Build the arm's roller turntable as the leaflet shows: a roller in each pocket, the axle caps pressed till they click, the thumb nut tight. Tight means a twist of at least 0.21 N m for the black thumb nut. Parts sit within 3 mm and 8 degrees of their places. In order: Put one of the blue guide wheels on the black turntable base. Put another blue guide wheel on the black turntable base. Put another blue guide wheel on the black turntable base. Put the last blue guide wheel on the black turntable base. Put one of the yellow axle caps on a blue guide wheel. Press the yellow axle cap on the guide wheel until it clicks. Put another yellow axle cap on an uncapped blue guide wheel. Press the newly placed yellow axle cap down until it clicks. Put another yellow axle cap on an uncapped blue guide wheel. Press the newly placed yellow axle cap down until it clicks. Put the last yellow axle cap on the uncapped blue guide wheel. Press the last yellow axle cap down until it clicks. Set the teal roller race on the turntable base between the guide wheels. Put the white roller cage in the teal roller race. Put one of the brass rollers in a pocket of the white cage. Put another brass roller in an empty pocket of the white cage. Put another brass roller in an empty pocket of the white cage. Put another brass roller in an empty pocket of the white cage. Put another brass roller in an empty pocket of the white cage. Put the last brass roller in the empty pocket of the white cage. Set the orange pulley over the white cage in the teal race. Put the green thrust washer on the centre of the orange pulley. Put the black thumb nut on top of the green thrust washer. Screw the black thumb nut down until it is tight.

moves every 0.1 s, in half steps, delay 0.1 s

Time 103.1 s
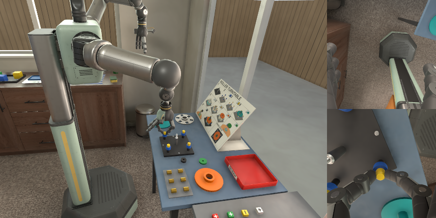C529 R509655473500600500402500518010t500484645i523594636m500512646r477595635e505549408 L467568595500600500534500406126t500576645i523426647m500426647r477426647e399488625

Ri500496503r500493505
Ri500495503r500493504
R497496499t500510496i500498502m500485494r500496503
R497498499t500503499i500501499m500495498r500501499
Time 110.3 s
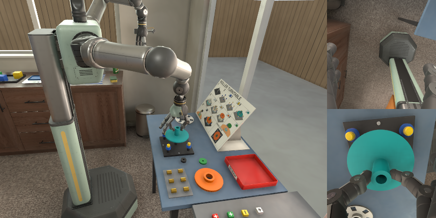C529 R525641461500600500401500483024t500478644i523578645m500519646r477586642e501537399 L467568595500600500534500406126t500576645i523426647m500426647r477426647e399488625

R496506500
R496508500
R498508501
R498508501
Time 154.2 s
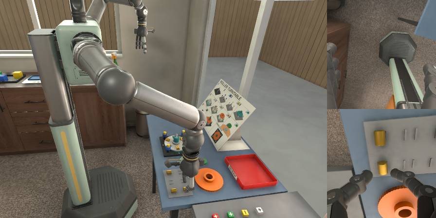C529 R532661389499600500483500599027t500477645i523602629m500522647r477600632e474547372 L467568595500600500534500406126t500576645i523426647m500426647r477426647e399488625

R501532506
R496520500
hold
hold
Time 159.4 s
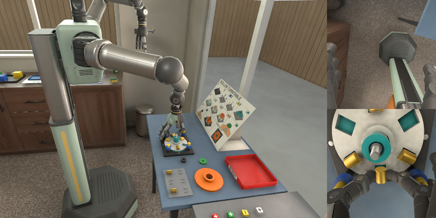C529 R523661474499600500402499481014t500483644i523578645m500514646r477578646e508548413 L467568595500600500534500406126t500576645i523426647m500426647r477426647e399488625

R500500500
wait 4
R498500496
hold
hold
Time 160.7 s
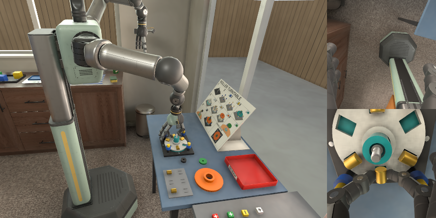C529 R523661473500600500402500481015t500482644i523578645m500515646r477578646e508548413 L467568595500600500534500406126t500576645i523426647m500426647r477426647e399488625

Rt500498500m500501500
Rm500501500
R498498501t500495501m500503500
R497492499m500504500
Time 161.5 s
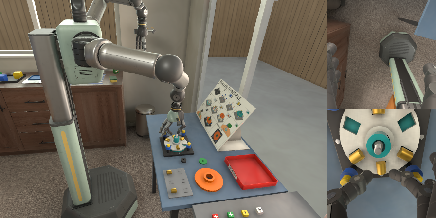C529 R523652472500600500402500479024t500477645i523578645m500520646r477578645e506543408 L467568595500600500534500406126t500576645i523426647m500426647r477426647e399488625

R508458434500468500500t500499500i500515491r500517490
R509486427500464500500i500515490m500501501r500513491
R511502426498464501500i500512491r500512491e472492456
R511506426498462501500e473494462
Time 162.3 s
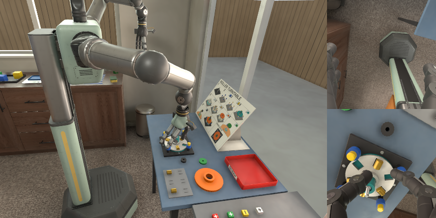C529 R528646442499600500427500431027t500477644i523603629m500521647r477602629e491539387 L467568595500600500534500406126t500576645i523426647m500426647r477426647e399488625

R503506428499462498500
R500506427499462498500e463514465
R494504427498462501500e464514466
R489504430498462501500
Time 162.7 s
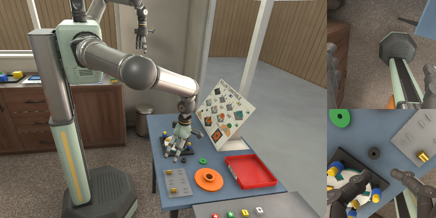C529 R529648426500600500450500414027t500477645i523603629m500521647r477602629e482541379 L467568595500600500534500406126t500576645i523426647m500426647r477426647e399488625

R481506429500462500500
R479506428500464500500
R477504429500464500500
R478504431500462500500
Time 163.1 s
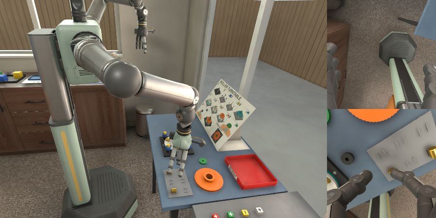C529 R526649410500600500476500403027t500477645i523603629m500521647r477602629e472543371 L467568595500600500534500406126t500576645i523426647m500426647r477426647e399488625

R478506431500462500500
R478506431500462500500
R477510429497462499500
R478516435497466499500
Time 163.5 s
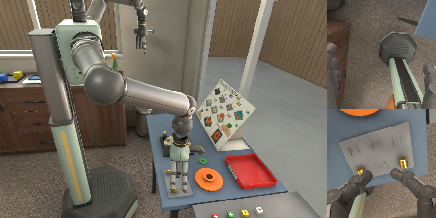C529 R522651394500600500505500400027t500477645i523603629m500521647r477602629e461545366 L467568595500600500534500406126t500576645i523426647m500426647r477426647e400488625

R482526449500474500500
R490532469500482500500
R495522485
R498506496
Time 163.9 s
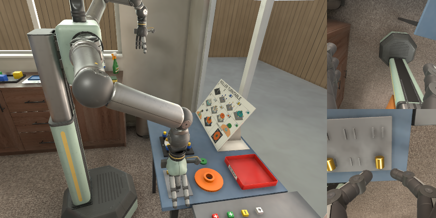C529 R519657385500600500523500403027t500477645i523603629m500521647r477602629e459546365 L467568595500600500534500406126t500576645i523426647m500426647r477426647e400488625

hold
hold
hold
hold
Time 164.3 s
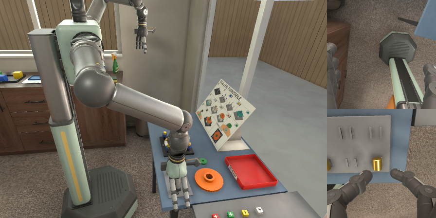C529 R519658384500600500523500403027t500477645i523603629m500521647r477602629e459546365 L467568595500600500534500406126t500576645i523426647m500426647r477426647e400488625

R497498504
R498496505
hold
hold
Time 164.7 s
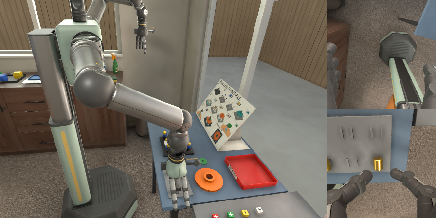C529 R519658385500600500523500403027t500477645i523603629m500521647r477602629e459546365 L467568595500600500534500406126t500576645i523426647m500426647r477426647e400488625

hold
R501512506500506500500
R503528512500512500500
R503538510
R499538503
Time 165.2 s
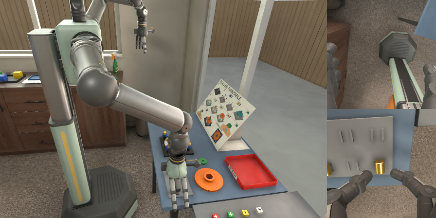C529 R520662386500600500518500402027t500477645i523603629m500521647r477602629e464546367 L467568595500600500534500406126t500576645i523426647m500426647r477426647e400488625

R498522501
hold
hold
Rt500499501
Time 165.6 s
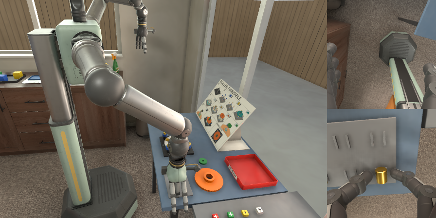C529 R520666386500600500517500402026t500477644i523603629m500521646r477602629e465546368 L467568595500600500534500406126t500576645i523426647m500426647r477426647e400488625

Rt500500501m500499500
R496500500t500503501m500495500
R496498500t500507501m500492500
Rt500509500m500495500
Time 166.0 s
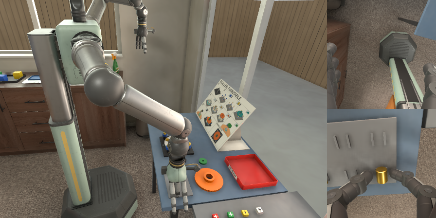C529 R520665387500600500517500402021t500479645i523603629m500518647r477602629e465546368 L467568595500600500534500406126t500576645i523426647m500426647r477426647e400488625

Rt500505500m500495500
R497498499500502500500t500505500m500500499
Rt500502499m500495498r500500501
Rt500505498i500497502m500490497r500496503
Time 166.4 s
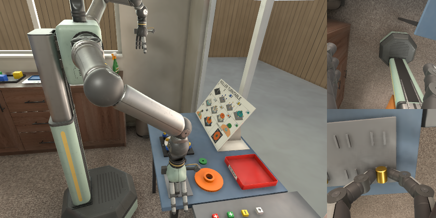C529 R520665386500600500516500401015t500483645i523603629m500516646r477603629e465546367 L467568595500600500534500406126t500576645i523426647m500426647r477426647e400488625

Rt500506497i500493506m500488496r500494505
R496494502t500507497r500491507
R498486505i500494505r500494505
R499472521499494498500i500494505r500497502
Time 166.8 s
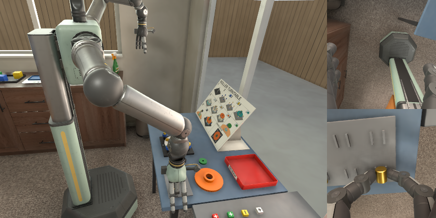C529 R520664387500600500516500401013t500484645i523596635m500515646r477591639e464546367 L467568595500600500534500406126t500576645i523426647m500426647r477426647e400488625

R498462541499490498500i500493505r500499501
R495462569500484500500
R493470592501480502500r500497502
R494474603500478500500r500498501
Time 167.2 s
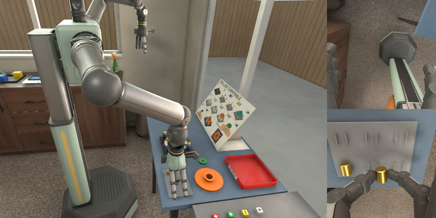C529 R519657400500600500528500404013t500484645i523587641m500515646r477590639e465545368 L467568595500600500534500406126t500576645i523426647m500426647r477426647e400488625

R494474603500478500500
R494474603500478500500r500499501
R495474600500478500500r500497502
R493476601501476502500
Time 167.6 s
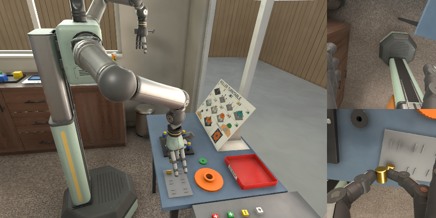C529 R518652423500600500543500410013t500484645i523586642m500515646r477588641e476545374 L467568595500600500534500406126t500576645i523426647m500426647r477426647e400488625

R493476601501476502500r500499500
R494474603500478500500
R494480598500480500500r500500499
R493508588500480500500r500497502
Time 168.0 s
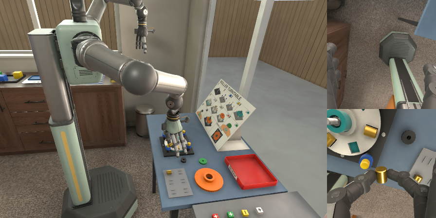C529 R517647445500600500558500419013t500484645i523586642m500515646r477586641e489544385 L467568595500600500534500406126t500576645i523426647m500426647r477426647e400488625

R495536567500484500500r500495503e554508561
R498550537502492499500
R498548510r500498501
R496530497
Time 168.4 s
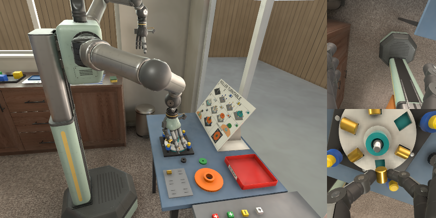C529 R516657454500600500564500423013t500484645i523586642m500515646r477581644e497547394 L467568595500600500534500406126t500576645i523426647m500426647r477426647e399488625

hold
hold
hold
R497502504
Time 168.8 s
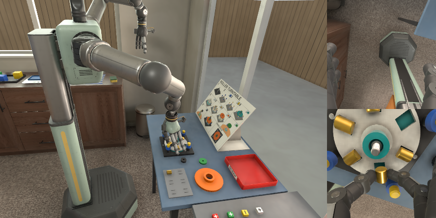C529 R516658454500600500564500423013t500484645i523586642m500515646r477582644e497548394 L467568595500600500534500406126t500576645i523426647m500426647r477426647e399488625

R497506504
R496508502
R496506502500498500500
R498506501
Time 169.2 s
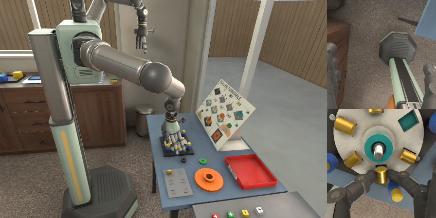C529 R516660455500600500564500424013t500484645i523586642m500515646r477582644e498548395 L467568595500600500534500406126t500576645i523426647m500426647r477426647e399488625

R498504501500500500500
hold
hold
Rt500503499i500501499m500494498
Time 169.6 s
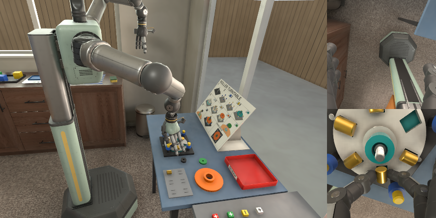C529 R516661455500600500564500424013t500484644i523585643m500515646r477582644e498549395 L467568595500600500534500406126t500576645i523426647m500426647r477426647e399488625

R497500499t500499500i500501500m500499500
Rm500501500
Rt500499500
Rt500499500m500501500
Rt500498500m500502500r500501499
R499498498t500494500m500506500r500503499
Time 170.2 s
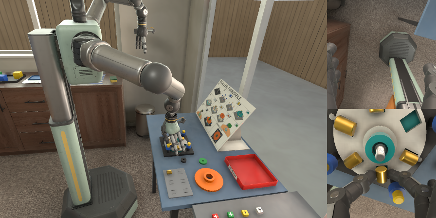C529 R516661455500600500564500424016t500483644i523587641m500516647r477582644e498549395 L467568595500600500534500406126t500576645i523426647m500426647r477426647e399488625

R499492498t500493500i500509494m500507500r500511493
R499468498i500511492r500512492
R498444492500504500500t500498500m500502500
R495436467500512500500i500505496r500512490
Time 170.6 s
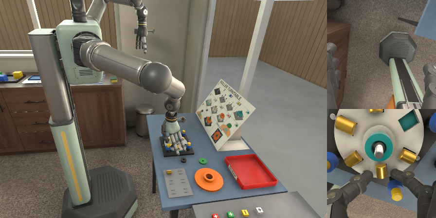C529 R516656454500600500564500423028t500477645i523595636m500522647r477589640e496546393 L467568595500600500534500406126t500576645i523426647m500426647r477426647e399488625

R495442438500520500500i500504497m500499500r500514489
R495468416500526500500
R494498405498532501500i500504497r500508493
R494518401498534501500i500504496r500503497
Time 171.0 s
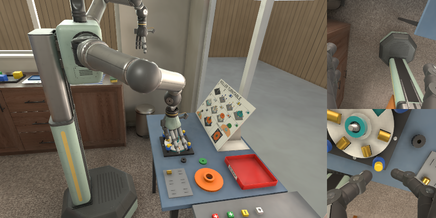C529 R515647440500600500551500414028t500477645i523598633m500522646r477601631e483544379 L467568595500600500534500406126t500576645i523426647m500426647r477426647e399488625

R495524402500532500500i500504496
R494526405500530500500
R495526407500530500500i500502498
R494528427499524498500
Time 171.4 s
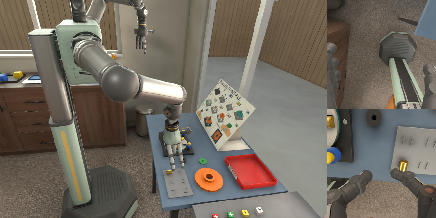C529 R515653419500600500528501404027t500477645i523598633m500522646r477602629e470546370 L467568595500600500534500406126t500576645i523426647m500426647r477426647e399488625

R494528452497516499500
R498516477i500502498
R500504496500502500500
Ri500503497
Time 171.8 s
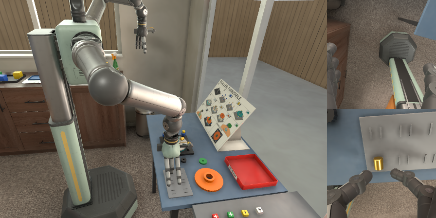C529 R515658409500600500518500402027t500477645i523596635m500522646r477602629e467546369 L467568595500600500534500406126t500576645i523426647m500426647r477426647e400488625

hold
R496500502i500505496
R499514503499502498500
R503530505499504498500
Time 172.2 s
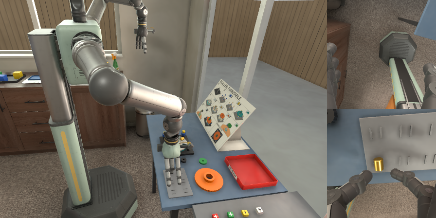C529 R515658410500600500518500402027t500477645i523596635m500522646r477602629e468546369 L467568595500600500534500406126t500576645i523426647m500426647r477426647e400488625

R503538505500504500500i500504496
R499534503i500504496
R496518502
hold
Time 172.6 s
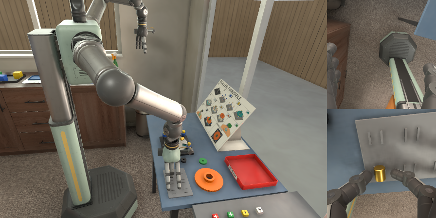C529 R515666411499600500516500401027t500477644i523599633m500522646r477602629e472548371 L467568595500600500534500406126t500576645i523426647m500426647r477426647e400488625

hold
R497502499t500499501
Rt500500501m500499500
R496498497t500504501m500495500
R498496496500498500500t500507500m500492500
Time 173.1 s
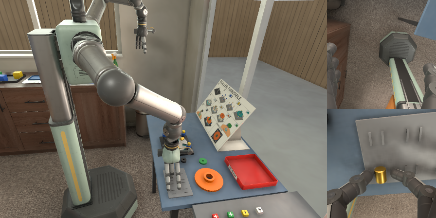C529 R515665411500600500516500401025t500478645i523599633m500520646r477602629e471548371 L467568595500600500534500406126t500576645i523426647m500426647r477426647e400488625

Rt500507500
Rt500504499i500503497m500495499r500499501
Rt500505498i500500499m500493497r500494505
Rt500506497i500496503m500493496
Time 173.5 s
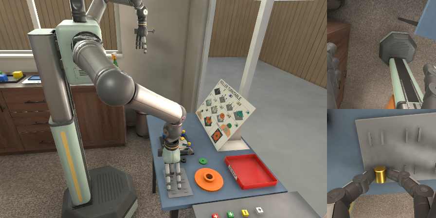C529 R515665410500600500517500401015t500482645i523598634m500514646r477601630e471548371 L467568595500600500534500406126t500576645i523426647m500426647r477426647e400488625

Rt500508498i500495504m500491497r500494505
R497496499500502500500i500496503r500494505
R497492499t500507498i500497502r500493505
R500488504r500493505
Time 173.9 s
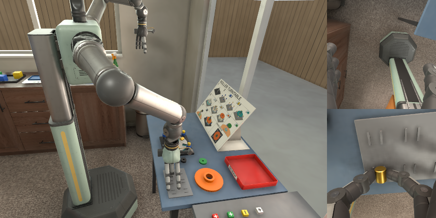C529 R515665410500600500516500401013t500483645i523590639m500514646r477593637e471548371 L467568595500600500534500406126t500576645i523426647m500426647r477426647e400488625

R506474522499506498500r500493504
R516464543499512498500i500501499r500493504e529488515
R528464567500520500500r500493504e551490533
R539466586500526500500r500493504
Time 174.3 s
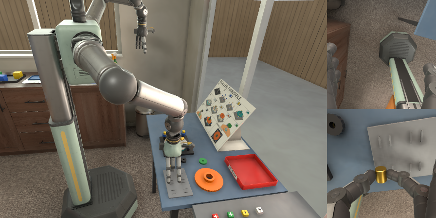C529 R519658419501600500506500400013t500483645i523586642m500514646r477585642e476546374 L467568595500600500534500406126t500576645i523426647m500426647r477426647e400488625

R538472593500528500500
R541474594500528500500
R541476594500528500500
R539478595500530500500
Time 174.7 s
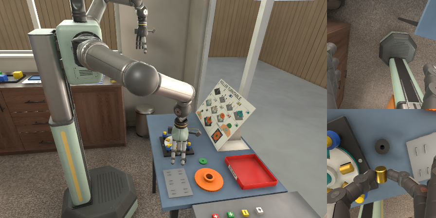C529 R529653439500600500485500401013t500483645i523585643m500514646r477580644e491545386 L467568595500600500534500406126t500576645i523426647m500426647r477426647e400488625

R539490595500530500500
R538504588500526500500
R525524561500518500500
R511538528501510497500
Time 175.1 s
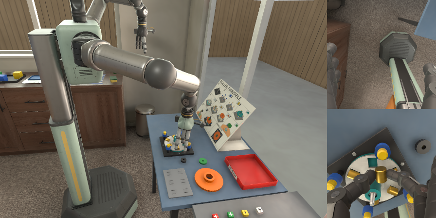C529 R536654457499600499467499406013t500483645i523585643m500514646r477580644e502548402 L467568595500600500534500406126t500576645i523426647m500426647r477426647e399488625

R501528506
hold
hold
R500498500500500500500
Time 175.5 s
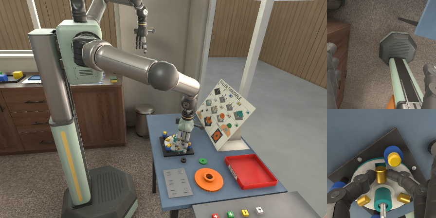C529 R536658457500600500465500406013t500483645i523585643m500514646r477580644e503549403 L467568595500600500534500406126t500576645i523426647m500426647r477426647e399488625

hold
R498498501
hold
R497502499
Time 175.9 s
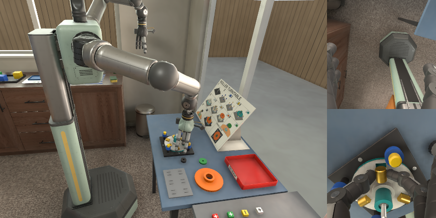C529 R537658458500600500465500406013t500483645i523585643m500514646r477580644e503550403 L467568595500600500534500406126t500576645i523426647m500426647r477426647e399488625

R498506501
R498508501
R498506501500498500500
R498504501
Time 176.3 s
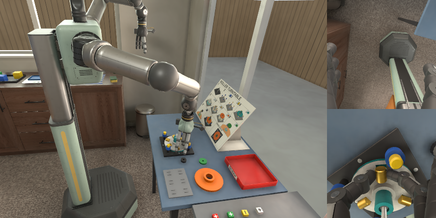C529 R537660458500600500465500406013t500483645i523585643m500514646r477580644e503550404 L467568595500600500534500406126t500576645i523426647m500426647r477426647e399488625

R497502499
R497502499
hold
hold
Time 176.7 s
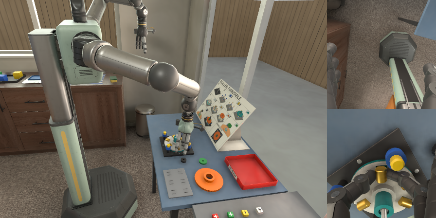C529 R537661458500600500466500406013t500483645i523585643m500514646r477580644e503551404 L467568595500600500534500406126t500576645i523426647m500426647r477426647e399488625

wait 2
Rt500504498i500503498m500492497r500499500
Rt500501499i500501499m500497499
Rt500499500i500501500m500501500r500501500
Rr500501500
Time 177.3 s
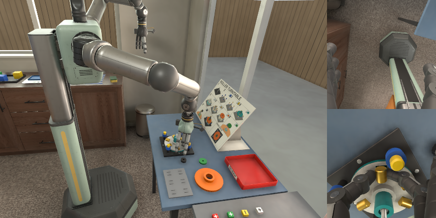C529 R537661458500600500466500406015t500483644i523583644m500515646r477580644e503551404 L467568595500600500534500406126t500576645i523426647m500426647r477426647e399488625

Rt500499500i500502499m500501500
Rt500498500m500501500
R500496500t500496500i500504498m500504500r500504498
R499492498t500494501m500505500
